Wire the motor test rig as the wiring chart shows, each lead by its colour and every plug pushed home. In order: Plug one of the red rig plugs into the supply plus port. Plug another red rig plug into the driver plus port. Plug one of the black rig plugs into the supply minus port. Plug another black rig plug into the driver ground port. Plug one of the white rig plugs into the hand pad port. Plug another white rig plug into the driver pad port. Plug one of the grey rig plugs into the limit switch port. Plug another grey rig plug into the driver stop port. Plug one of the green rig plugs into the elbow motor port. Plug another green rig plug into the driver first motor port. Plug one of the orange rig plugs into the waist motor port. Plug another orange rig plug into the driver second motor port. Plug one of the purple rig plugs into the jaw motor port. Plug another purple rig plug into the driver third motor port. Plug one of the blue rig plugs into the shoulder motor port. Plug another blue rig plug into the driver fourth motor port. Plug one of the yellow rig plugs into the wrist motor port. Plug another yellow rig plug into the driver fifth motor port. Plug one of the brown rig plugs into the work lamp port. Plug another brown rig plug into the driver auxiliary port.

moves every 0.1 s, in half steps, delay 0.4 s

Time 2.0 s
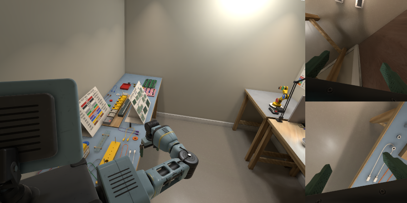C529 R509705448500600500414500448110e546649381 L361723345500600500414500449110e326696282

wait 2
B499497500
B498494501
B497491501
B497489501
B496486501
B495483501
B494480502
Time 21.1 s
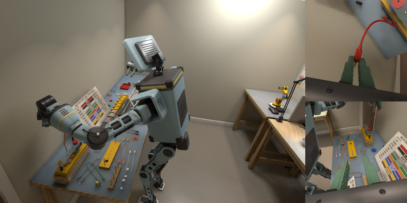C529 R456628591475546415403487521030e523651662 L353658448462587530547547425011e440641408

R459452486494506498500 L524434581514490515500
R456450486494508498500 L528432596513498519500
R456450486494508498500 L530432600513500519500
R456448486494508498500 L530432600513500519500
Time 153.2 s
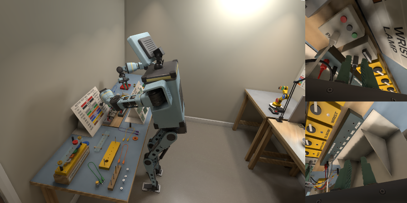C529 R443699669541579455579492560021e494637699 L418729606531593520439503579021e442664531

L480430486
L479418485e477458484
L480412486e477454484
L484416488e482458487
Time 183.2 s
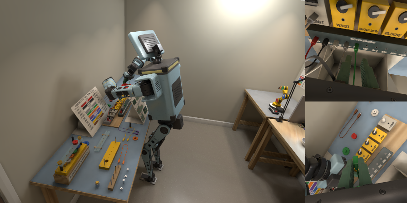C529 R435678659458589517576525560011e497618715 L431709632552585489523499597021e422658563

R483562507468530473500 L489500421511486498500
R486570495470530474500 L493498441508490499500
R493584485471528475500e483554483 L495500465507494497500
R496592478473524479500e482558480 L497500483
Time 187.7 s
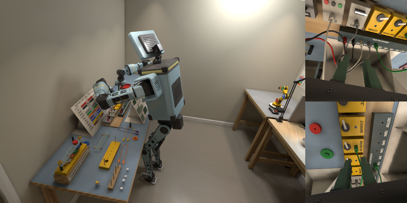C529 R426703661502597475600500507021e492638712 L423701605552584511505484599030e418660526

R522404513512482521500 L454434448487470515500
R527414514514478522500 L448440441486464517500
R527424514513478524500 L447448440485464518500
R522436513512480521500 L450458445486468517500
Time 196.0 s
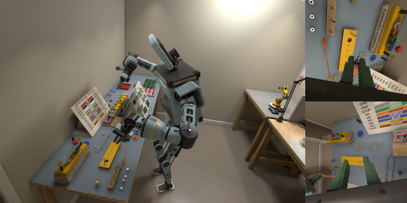C529 R439640543452575454486545588030e456606644 L454678444448584514418446518011e559640419

R510462451495478528500 L484412550511512532500
R512464452495478528500 L478422580512512528500
R511464454495478528500 L475430598512512525500
R511466454495478528500 L477436606512512525500
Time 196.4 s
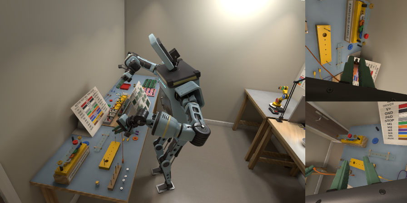C529 R442631533445561442461542582030e456604639 L453653441426563525440422520011e569634418

R512464455495478528500 L477436606512512525500e454508502
R513464453495478528500e499492480 L477436606512512525500e445508505
R512464455495480528500e501490481 L477436606513512524500
R513466458494480525500 L480440598511512522500
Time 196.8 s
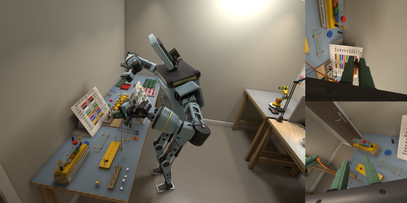C529 R444623522444547431440534572030e455603633 L449637459418544536459410517011e563635418

R511474464495482521500 L483448586509510521500
R510480473496486517500 L488462562508508516500
R508486481498492510500 L493474541506506509500
R504492491498496506500 L496486519502502504500
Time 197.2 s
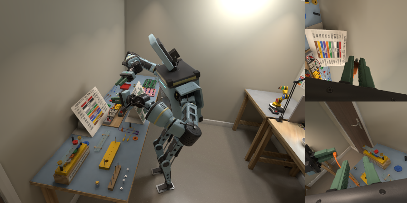C529 R447616512448533422423522560030e456601629 L444623482415525547478403512011e550638420

L498496506500500503500
hold
hold
hold
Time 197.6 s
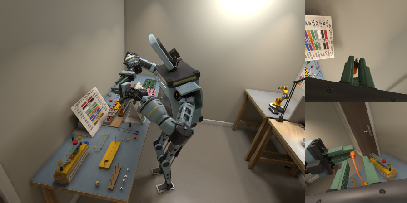C529 R448612507451526417417515553030e455601627 L441616494416515552488401508011e542640422

hold
R499500502
hold
R499500502
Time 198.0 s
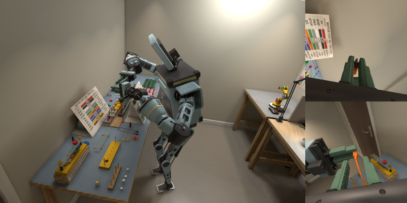C529 R448612507452525416416515553030e455601627 L441615494416514552489401508011e542640422

hold
hold
hold
hold
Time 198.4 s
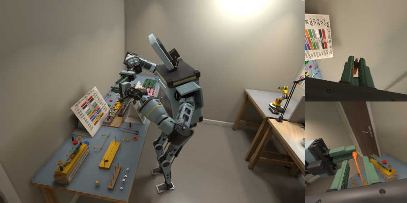C529 R448612507452525416416515553030e455601627 L441616494416514552489401508011e542640422

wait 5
R498500499
R496502492502500501500
R493506483503500502500
R488508472502500504500
R485510465502500504500
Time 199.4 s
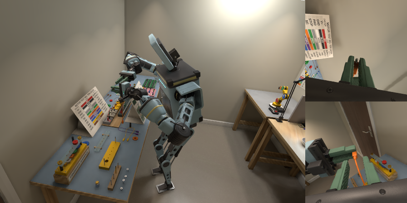C529 R448612507452525416416515553030e455601627 L441616494416514552489401508011e542640422

R484510467502500504500
R487506474
R491504481
R494502491500500500470
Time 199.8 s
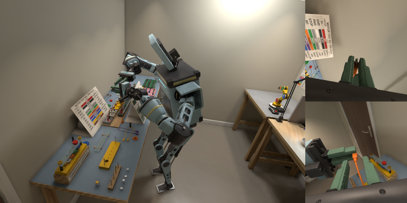C529 R446613503451526417416512553030e455602622 L441616494416514552489401508011e542640422

R498502496
hold
hold
L503498500500500500521
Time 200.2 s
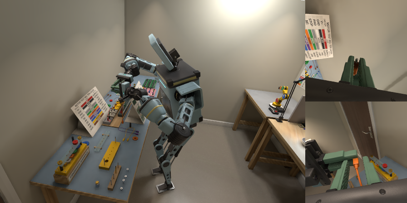C529 R443614497451526417416511553030e455602618 L441616494416514552489401508011e542640422

hold
hold
L500500500
hold
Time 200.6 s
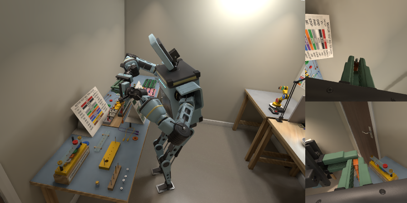C529 R443614497451526417416511553011e455602618 L441616494416514552489401508011e542640422

hold
hold
hold
L501500498
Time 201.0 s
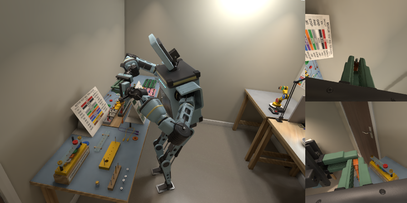C529 R443614497451526417416511553011e455603618 L441615494415514552489401508022e542640422

L509498494
L520498489
L531502480501500496500
L538508473501500491500
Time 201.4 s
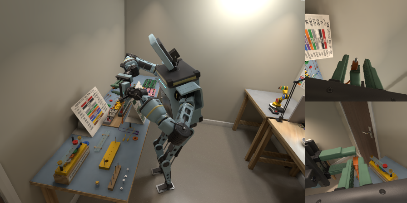C529 R443614497451526417416511553011e455602618 L441615494416514552489401508032e543640422

L537526472500500483500
L529546476500500473500
L515566482502500462500
L505582486502500455500
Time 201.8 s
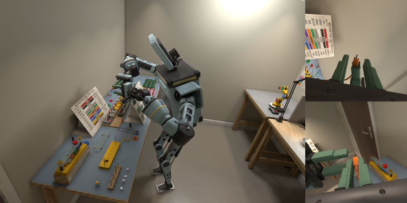C529 R443614497451526417416511553011e455602618 L447616490416516552486401507032e551638420

L500590490500500451500
L500590490500500451500
L500588490501500450500e469504505
L501590491501498450500
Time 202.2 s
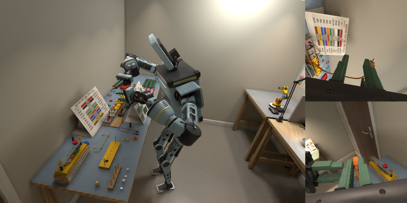C529 R443614497451526417416511553011e455602618 L451629486423537552461408506032e555637419

L501588498501498450500
L503586510500500451500
L504586525499500450500
L507586539500500448500
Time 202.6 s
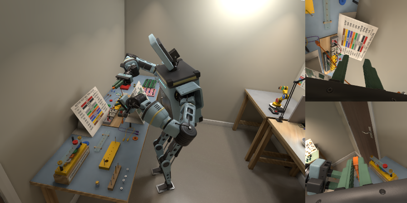C529 R443615497451526417416511553011e455603618 L451649484441562552430429505032e548639420

L508586552501500450500
L507584559500498451500e433520536
L507576556499498456500e436518538
L507564549499500463500e446518538
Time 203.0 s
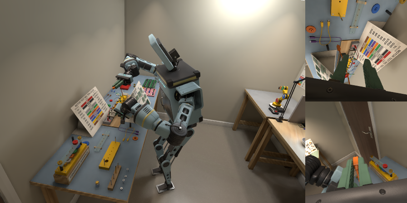C529 R443614497451526417416510553011e455603618 L453667489468579553409459505032e536643425

L506548536501500471500
L503530524501500481500
L502516511
hold
